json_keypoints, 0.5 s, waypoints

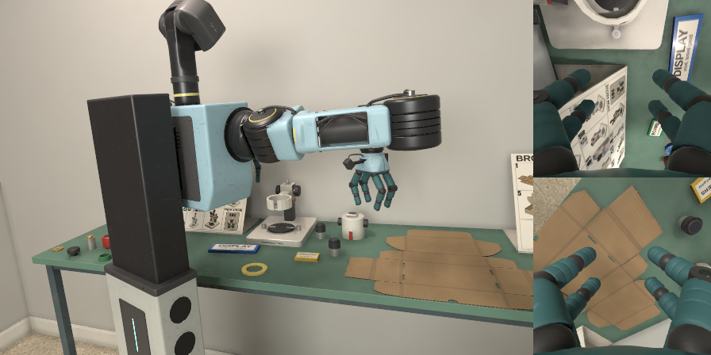R 376 -318 980, 0 0 -100, 34 94 0, 50, tips 19 -33 131, 19 33 131, -19 33 131, -19 -32 131. L 424 172 981, 1 0 -100, -94 -34 -1, 60, tips 19 38 131, 19 -39 131, -19 -39 131, -19 38 131. Base. Camera -527 -737 1262, 74 64 -20, 64 -76 -7
{"right": {"points": [375.9, -318.1, 1100.0, 364.6, -350.6, 979.8, 388.0, -285.1, 980.1], "thumb": [18.6, -33.0, 130.8], "index": [18.6, 32.8, 131.1], "middle": [-18.6, 33.1, 130.8], "ring": [-18.6, -32.5, 130.7]}, "left": {"points": [422.5, 171.9, 1100.8, 385.9, 158.6, 980.5, 461.2, 185.7, 981.2], "thumb": [18.6, 37.7, 131.4], "index": [18.6, -38.6, 130.6], "middle": [-18.6, -38.8, 130.8], "ring": [-18.6, 37.8, 130.9]}, "base": [0.0, 0.0, 0.000]}

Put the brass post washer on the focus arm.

{"right": {"points": [375.6, -317.1, 1100.4, 364.4, -349.8, 980.4, 387.8, -284.3, 980.5], "thumb": [18.6, -33.4, 130.7], "index": [18.6, 32.7, 131.1], "middle": [-18.6, 32.8, 130.8], "ring": [-18.6, -33.4, 130.7]}, "left": {"points": [378.6, 250.4, 1100.2, 341.1, 237.0, 980.3, 416.1, 264.0, 980.2], "index": [18.6, -38.5, 130.6], "middle": [-18.6, -39.2, 130.7], "ring": [-18.6, 37.9, 130.8]}, "base": [0.1, 0.1, -0.001]}
